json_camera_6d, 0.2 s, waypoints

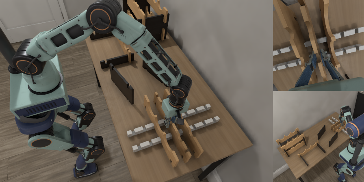R 159 151 925, -1 60 80, -94 28 -21, 17. Base. Camera 1642, 1 -60 -80
{"arm": {"position": [0.159, 0.151, 0.925], "rotation": [0.350, 0.753, -0.557, -0.937, 0.277, -0.214], "gripper": 0.017}, "base": [0.000, 0.000, 0.000]}

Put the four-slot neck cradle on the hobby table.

{"arm": {"position": [0.159, 0.150, 0.924], "rotation": [0.355, 0.749, -0.559, -0.935, 0.281, -0.217], "gripper": 0.000}, "base": [0.000, 0.000, 0.000]}
